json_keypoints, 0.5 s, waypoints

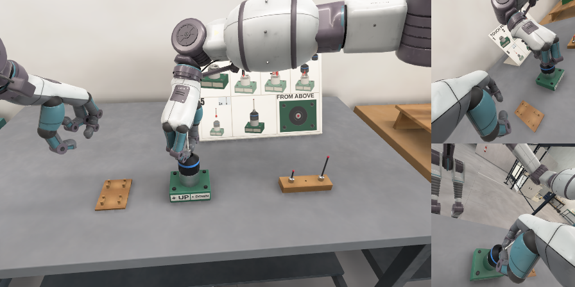R 755 60 967, -3 1 -100, -67 74 3, 0, tips 25 42 133, 27 70 135, 9 55 78. L 839 268 1015, 0 0 -100, -68 73 0, 13, tips 24 -35 133, 26 -82 136, 9 -55 93. Camera 298 224 1343, 72 -38 -58, -46 -89 1
{"right": {"points": [758.9, 58.7, 1086.9, 761.7, 52.5, 966.7, 748.3, 67.5, 967.3], "thumb": [25.3, 42.3, 132.7], "index": [27.1, 70.2, 135.3], "middle": [8.9, 55.5, 78.3]}, "left": {"points": [839.1, 268.2, 1134.7, 827.8, 280.3, 1014.7, 850.2, 256.1, 1014.7], "thumb": [24.2, -34.7, 133.4], "index": [26.1, -81.5, 135.7], "middle": [8.8, -54.6, 92.8]}}

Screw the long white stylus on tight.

{"right": {"points": [757.3, 52.8, 1088.0, 756.9, 48.2, 967.6, 758.1, 68.1, 968.5], "thumb": [27.0, 59.9, 123.8], "index": [31.2, 53.5, 125.0], "middle": [8.9, 55.5, 78.2]}, "left": {"points": [839.3, 268.7, 1134.5, 827.9, 280.8, 1014.5, 850.3, 256.6, 1014.5], "thumb": [24.3, -34.0, 133.8], "middle": [8.0, -54.8, 92.8]}}
